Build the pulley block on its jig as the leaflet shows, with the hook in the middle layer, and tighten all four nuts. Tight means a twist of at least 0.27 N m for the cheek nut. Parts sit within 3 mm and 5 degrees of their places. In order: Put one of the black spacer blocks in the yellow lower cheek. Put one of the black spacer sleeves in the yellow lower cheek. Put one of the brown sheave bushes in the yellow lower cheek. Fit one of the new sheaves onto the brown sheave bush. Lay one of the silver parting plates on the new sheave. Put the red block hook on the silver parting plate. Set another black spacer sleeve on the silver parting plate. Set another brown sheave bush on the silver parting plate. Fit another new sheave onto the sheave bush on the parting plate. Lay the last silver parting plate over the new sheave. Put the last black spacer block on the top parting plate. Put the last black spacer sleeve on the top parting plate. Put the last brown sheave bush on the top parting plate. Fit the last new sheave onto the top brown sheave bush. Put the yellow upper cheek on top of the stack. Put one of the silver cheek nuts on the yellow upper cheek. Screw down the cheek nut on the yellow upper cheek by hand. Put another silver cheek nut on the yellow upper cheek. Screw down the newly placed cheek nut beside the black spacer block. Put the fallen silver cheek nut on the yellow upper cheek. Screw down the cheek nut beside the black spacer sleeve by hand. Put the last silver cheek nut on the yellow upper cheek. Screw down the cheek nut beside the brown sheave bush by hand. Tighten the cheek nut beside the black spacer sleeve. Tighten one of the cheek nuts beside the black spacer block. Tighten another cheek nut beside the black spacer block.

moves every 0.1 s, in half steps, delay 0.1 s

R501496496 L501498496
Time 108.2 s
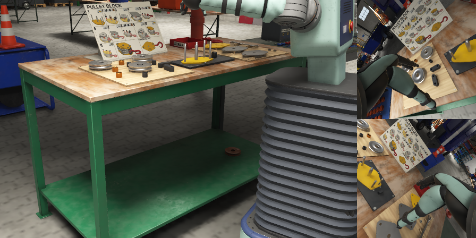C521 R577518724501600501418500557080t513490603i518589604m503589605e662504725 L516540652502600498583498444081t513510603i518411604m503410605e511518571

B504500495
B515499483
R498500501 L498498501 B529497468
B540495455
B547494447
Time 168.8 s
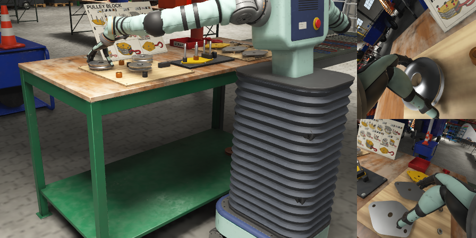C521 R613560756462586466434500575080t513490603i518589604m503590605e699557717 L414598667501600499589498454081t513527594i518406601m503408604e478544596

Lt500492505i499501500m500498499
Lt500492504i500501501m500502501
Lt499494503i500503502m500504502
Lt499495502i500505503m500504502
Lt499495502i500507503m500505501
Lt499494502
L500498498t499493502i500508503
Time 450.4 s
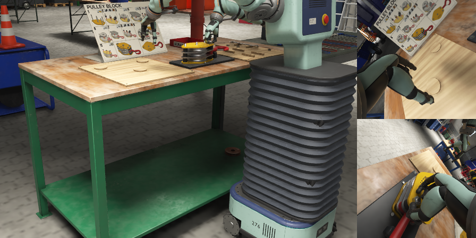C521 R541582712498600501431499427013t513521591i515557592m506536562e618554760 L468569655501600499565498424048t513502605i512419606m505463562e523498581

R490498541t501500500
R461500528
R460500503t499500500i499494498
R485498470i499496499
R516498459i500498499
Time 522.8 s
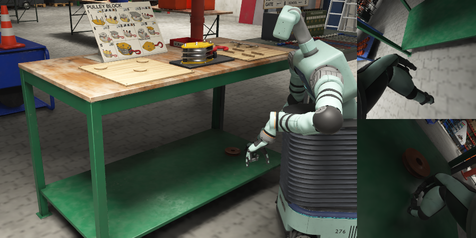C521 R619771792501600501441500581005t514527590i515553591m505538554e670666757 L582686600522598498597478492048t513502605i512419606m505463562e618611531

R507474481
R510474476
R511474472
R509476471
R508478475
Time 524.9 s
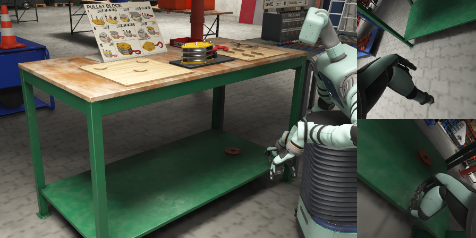C521 R644762751501600501441500581005t514527590i515553591m505538554e705661727 L603686569522598498597478491048t513502605i512419606m505463562e639611501

B490513500
B498506497
B503507489
B507512478
Rt501503498 B511518467
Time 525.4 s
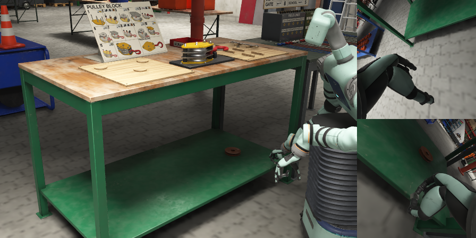C521 R649763748501600501444500583005t514527590i515553591m505538554e707661722 L603686567522598497597478489048t513502605i512419606m505463562e638612497

B514524456
B517529447
B520534440
B522537433
B523539428
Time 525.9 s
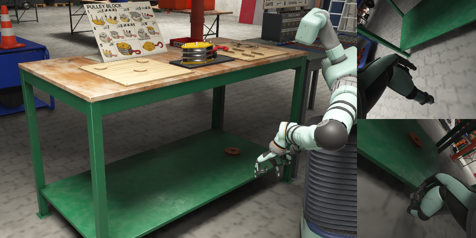C521 R665762743501600501463500593005t515527590i515553591m505538554e717661704 L580686577520598493592478468048t513502605i512419606m505463562e598611501

B525541426
B526543424
B525543424
B524541425
B524539428
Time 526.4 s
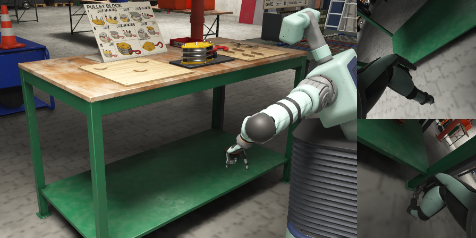C521 R682762733502600500489500599005t515527590i515553591m505538554e722661684 L557686594518598487580478445048t513502605i512419606m505463562e559611515

B522536434
B519533441
B516529449
B513524458
B510519467
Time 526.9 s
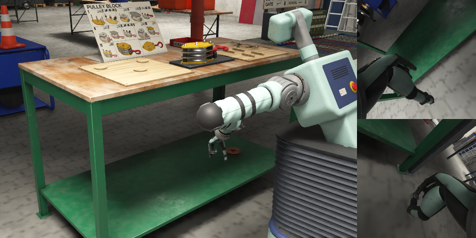C521 R695762721502600500512500599005t515527590i515553591m505538554e723661663 L542686614515598484566478428048t513502605i512419606m505463562e524611538

B507512478
B503506490
hold
hold
hold
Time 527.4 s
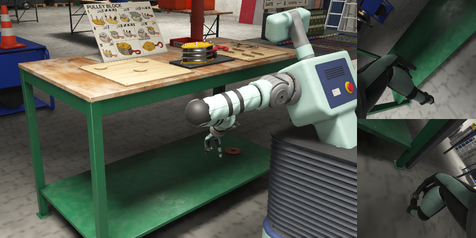C521 R698762717501600500517500598005t515527590i515553591m505538554e722661657 L539686620514598483562478424048t513502605i512419606m505463562e514611546

hold
hold
hold
R500496500
R500488502e492498490 L500488500e505500497
R497478503e484494480 L500476500e510492492
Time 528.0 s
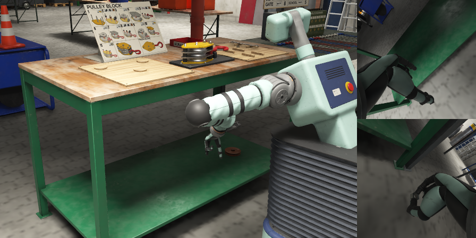C521 R698762717502600500517500599005t515527590i515553591m505538554e722661657 L539686620514598483562478424048t513502605i512419606m505463562e514611546

R498468501502500500500e480484479 L500464498501500502500e513484489
R500458502502500500500e480474479 L500458498e517480488
R500450502e482466479 L502450500e517474488
R500446500e486462480 L502444499e517466488
R500452500502500500500t501503500i500496498e485462486 L500450500502500500500e517468490
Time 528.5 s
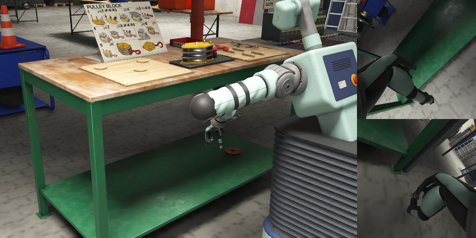C521 R697749719501600501517499599005t515527590i515553591m505538554e718653650 L539672620513598484562479424048t513502605i512419606m505463562e519603542

R500456500e483462492 L500456500e516470492
R500456500e483462494 L500456498e516470493
R500460498e482462496 L500458498e516472493
R500460498e482462498 L500460498e515472495
R500458500e482460500 L502460500e515470497
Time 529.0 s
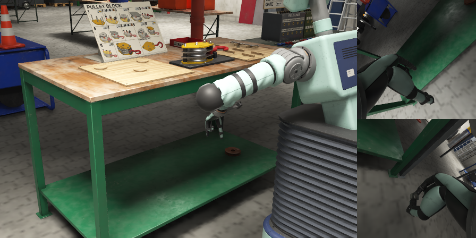C521 R697739719500600502517498599006t516527591i515552591m505538554e714644648 L538662620513598484562480424048t513502605i512419606m505463562e522596540

R500458500e482458500 L502458500e515468497
R500456498e484458498 L500456498e515466495
R502458499e484458500 L500458498e515468495
R502458499e483458502 L502458499e515468497
R500458498e485456503 L502458499e515466499
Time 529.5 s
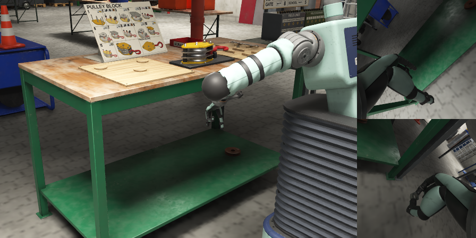C521 R697728719500600502517498599006t516527591i515552591m505538554e710633647 L538651620513598484562480424048t513502605i512419606m505463562e527586538

R500458498498500500500e485456503 L502458500e515466499
R500458498e485456503 L500460498e515468499
R502460499e483456504 L500460498498500500500e515468499
R502460499e482456506 L500460498e513466499
R502460499e484456507 L502460499e513466499
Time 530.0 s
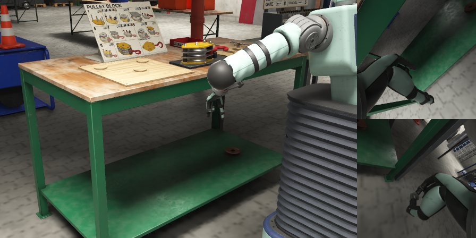C521 R697717718500600501517499599006t516527591i515552591m505538554e707620647 L538640620513598484562479424048t513502605i512419606m505463562e531576537

R502460499e485456505 L502460499e513468499
R501460496499502498500e485456505 L502462499e513470499
R501464496e481456510 L500464500500500500500e515470499
R503470497e473454520 L500470500e515474499
R503478497e470462522 L502480499e515482499
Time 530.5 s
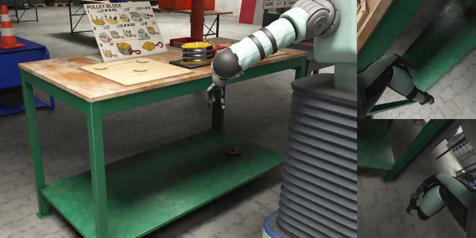C521 R697706718501600500518499598006t516527591i515552591m505538554e701605650 L538630620513598483562479424048t513502605i512419606m505463562e535566536

Re481480512 Le508494500
R500498498t500504498 L500496498500500500500
hold
L500494500500500500500
hold
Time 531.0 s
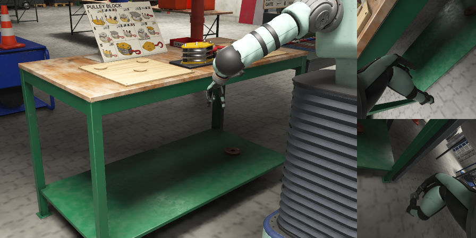C521 R697706717501600500518500598006t515527590i515553591m505538554e698603651 L538630620513598483562478424048t513502605i512419606m505463562e536565536

L502494499
R499486494500496500500 L502488499
R489472479500490500500 L502478499502500500500
R477466468500488500500 L500470498503500503500
R472464463500486502500 L499468498
R473460465500484502500 L498468500503500503500
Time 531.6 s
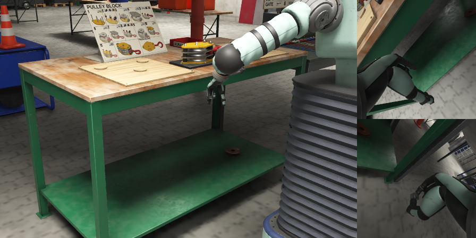C521 R694700712502600500511500599005t515527590i515553591m505538554e707605638 L539625619512598484562480424048t513502605i512419606m505463562e535562535

R475458465500484500500 L500468500503500503500
R477454468502484500500 L500464498503500503500
R476446470501482502500 L497460495503500503500
R477440474500480502500 L497460495503500503500
R481438483500476500500t499504499i501496498e558480491 L495460497503500503500
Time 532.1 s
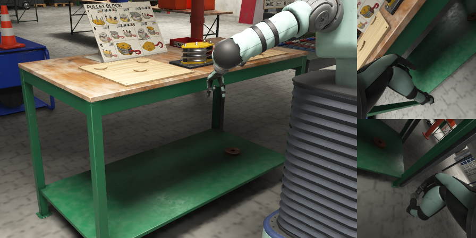C521 R687688703502600500495500600005t515527590i515553591m505538554e718602626 L538616619510599488562484424048t513502605i512419606m505463562e533557533

R481434492500472500500e564476507 L495460497505500503500
R479428495500470502500e562472517 L493456496505500505500
R477422503500470502500e559470528 L493454496505500505500
R471418508500468500500 L493456496505500503500
R470416507500466500500 L491456496505500503500
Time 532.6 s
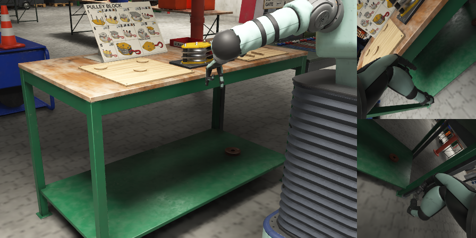C521 R681671702501600501471500596005t514527591i515552591m505538554e731597628 L536606619506599492563490423048t513502605i512419606m505463562e532551531

R467412509500466502500 L491456494503500505500
R462410512500466502500 L489456493503500505500
R460410513500466500500 L487456493505500503500
R459410509500466500500 L485458492505500503500
R457408506500464502500 L488458491503500503500
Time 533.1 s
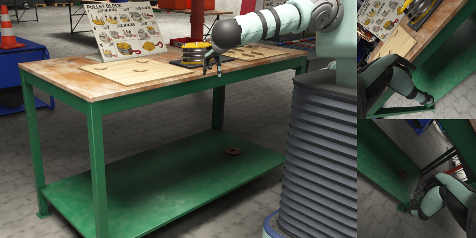C521 R671648704502600501442500582005t514527591i515552591m505538554e742588643 L532595617503600496563495423048t513502605i512419606m505463562e531542527

R456410504500466502500 L488458489
R454412504500468500500 L486460489
R454416502500468500500 L482462488
R455416498500468502500 L478462489
R452418495500468502500 L478464487
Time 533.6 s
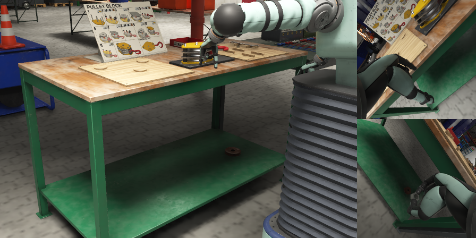C521 R658625705501600501419500559005t514527591i515552591m505538554e744577663 L528584615502600498563497423048t513502605i512419606m505463562e532532523

R448420492500468500500 L478464487
R449422490500470500500 L477466486
R449424490500470502500 L475468486
R449426490500470502500 L475470486
R449428490500472502500 L475472484
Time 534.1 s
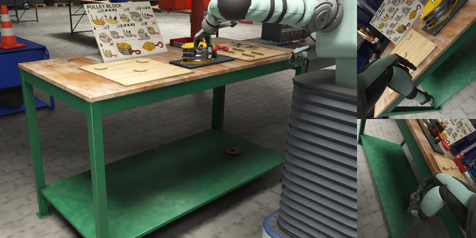C521 R644604702501600501405501533005t514527591i515552591m505538554e738566681 L521576612502600498563497423048t513502605i512419606m505463562e534521520

R451430489501474502500 L477474484
R452434485500474502500 L478476487
R455440483500474500500 L480478487
R454442485500476500500e442488536 L481480485
R458446486500478502500 L483482486
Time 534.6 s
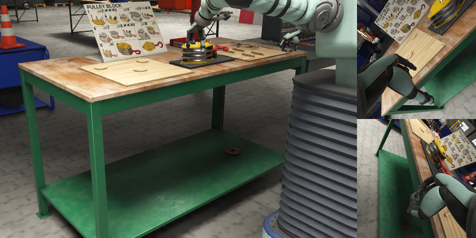C521 R630587698501600502400500507005t514527591i515552591m505538554e724558694 L514569608502600498563497423048t513502605i512419606m505463562e537512518

R460450485500478502500 L482482488
R463454483500480502500 L488486491
R465458482500482502500t501504498i500497499
R467462484500484500500
R468462486500484500500
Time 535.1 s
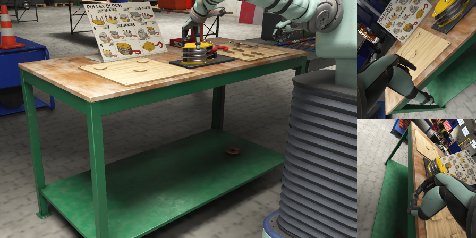C521 R618573694500600501401500485005t514527591i515552591m505538554e708553703 L510566606502600498563497423048t513502605i512419606m505463562e539508517

R478472489500490502500
R493488494500496502500 L502496499
hold
hold
hold
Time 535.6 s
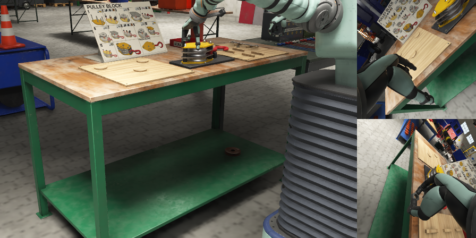C521 R614569692499600501402500479005t514527590i515552591m505538554e704551704 L510566606502600498563497423048t513502605i512419606m505463562e539508517

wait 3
R502498499
hold
hold
B501500500
B507500500
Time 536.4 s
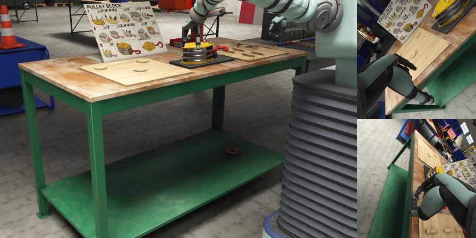C521 R614569692499600501402499479005t515527590i515553591m505538554e704552704 L510566606502600498563497423048t513502605i512419606m505463562e539508517

B517500500
L497500503500500500500 B528500500
B538499501
B546499501
B553499501
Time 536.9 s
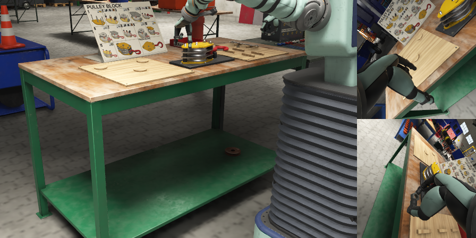C521 R605569703499600501402499479005t515527590i515553591m505538554e696552713 L501566616501600498563498423048t513502605i512419606m505463562e532508526

B558499501
B561499502
B561499502
B560499501
B556499501
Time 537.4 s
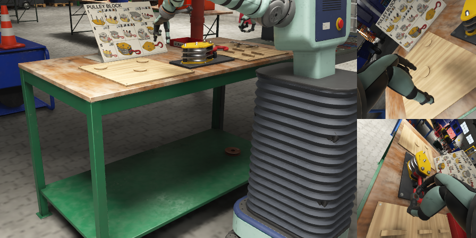C521 R583569729499600501402499478005t515527590i515553591m505538554e675552738 L480567642502600498564497423048t513502605i512419606m505463562e512508550

R505496497500500500500 B550499501
B542499501
B533499500
L506494493 B523500500
B512500500
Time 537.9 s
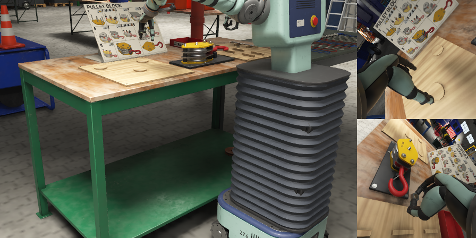C521 R568570747499600501402500478005t515527590i515553591m505538554e659551758 L465567660502600498564497423048t513502605i512419606m505463562e497506570

hold
hold
hold
hold
R497500503
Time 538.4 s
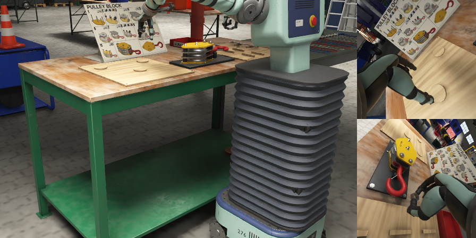C521 R568569748499600501402499478005t515527590i515553591m505538554e657551761 L465566661501600498564498423048t513502605i512419606m505463562e495507572

hold
hold
hold
R496498491500498500500
R485502484500494500500
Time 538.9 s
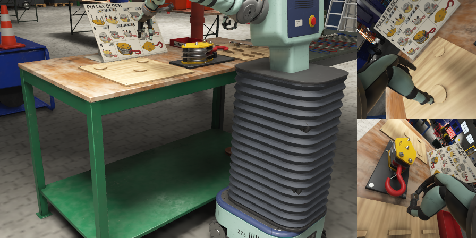C521 R567569748499600501402500478005t515527590i515553591m505538554e657551761 L464566661501600498564498423048t513502605i512419606m505463562e494508572

R476504478500492500500
R472504471500492500500
R462504460500494500500
R454508450500494502500
R443508444500492502500e426520491
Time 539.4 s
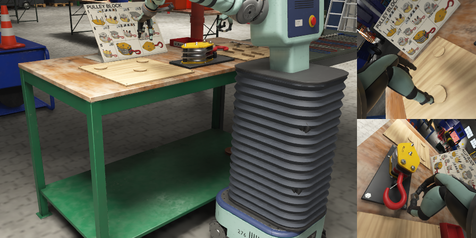C521 R557572738500600501404500471005t515527590i515553591m505538554e645554761 L464566661501600498564497423048t513502605i512419606m505463562e494508572

R435504437500492500500e415516486
R431502435500494500500e414510482
R431502435500494502500
R435502437501494502500
R438500438501494502500
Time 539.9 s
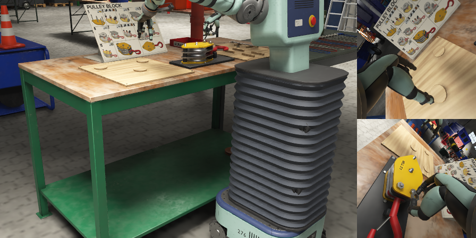C521 R539573723500600501406500465005t515527590i515553591m505538554e625556757 L464566661502600498564497423048t513502605i512419606m505463562e494508572

R435500435500492502500
R431500435500492502500e420504457
R433500437500494502500e425504452
R438500440500494502500
R447500446499494504500
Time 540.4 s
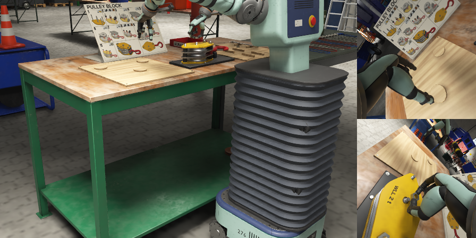C521 R520574705500600501409501459005t515527590i515553591m505538554e603555747 L464566661501600498564497423048t513502605i512419606m505463562e494508572

R455502455499494504500
R467504468
R477504476
R487504487
R494504492
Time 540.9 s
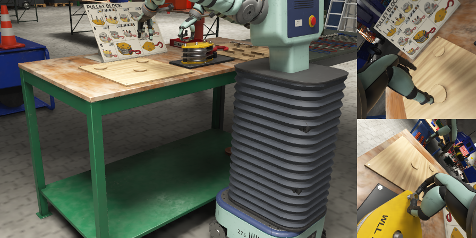C521 R509576695499600501410500456005t515527590i515553591m505538554e592554738 L464566661501600498564497423048t513502605i512419606m505463562e494508572

hold
R502498499
hold
hold
hold
hold
R504496501
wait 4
R500498498500500498500
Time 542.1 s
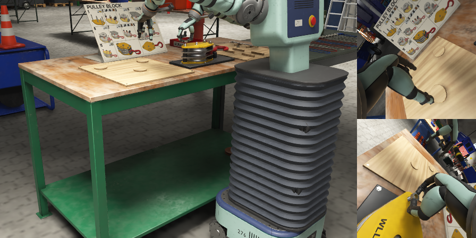C521 R508577695499600501410499456005t515527590i515553591m505538554e591554737 L464566661502600498564497423048t513502605i512419606m505463562e494508572

R500500498
R502500499
R504500501
R504500501
R502502500
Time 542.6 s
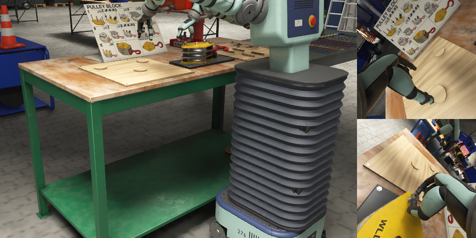C521 R508578695500600501410500456005t515527590i515553591m505538554e591554736 L464566661502600498564497423048t513502605i512419606m505463562e494508572

R502506499
R502506499
R502504499
R504504501
R504504501
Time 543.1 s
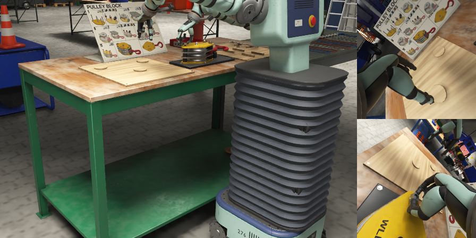C521 R508580695500600501410500456006t515527590i515553591m505538554e591555736 L464566661502600498564497423048t513502605i512419606m505463562e494508572

R502502499
R504496501
R504496501
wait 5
R502500499t500502499i500498499
R501502502t500499500i500501500
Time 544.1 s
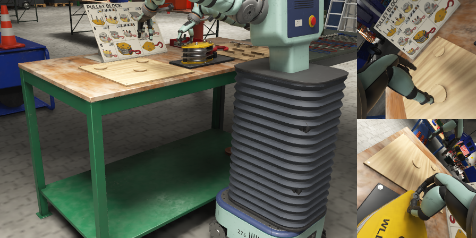C521 R508580695500600501410500456005t515527590i515553591m505538554e591556736 L464566661502600498564497423048t513502605i512419606m505463562e494508572

R494502515
R488502524t500498500i500502500
R486500497500498502500t500497500i500502500
R494498464t500496500i500503500m500499504
R519496461502500500500m500499506
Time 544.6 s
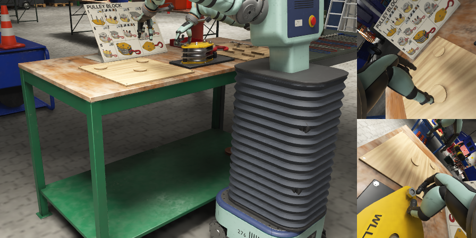C521 R505582697499600500411500455008t514525590i515555591m505538554e590556735 L464566661502600498564497423048t513502605i512419606m505463562e494508572

R542494471t503498500m500500505
R539494501m500500503
R519496533t502500500
R487498538m500499502
R465500529t500501500i500495499
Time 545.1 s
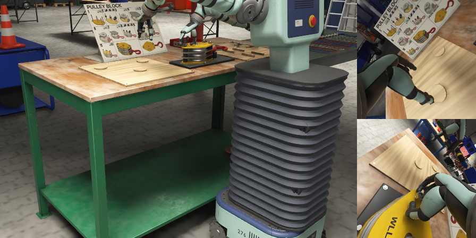C521 R510581695499600501411500455015t515521590i515562592m505537560e593556737 L464566660501600498564498423048t513502605i512419606m505463562e494508572

R470498495i500495499m500500501
R488496462t499500500i499499500m500500501
R520496457
R544496471m500500501
R540496503t504502499
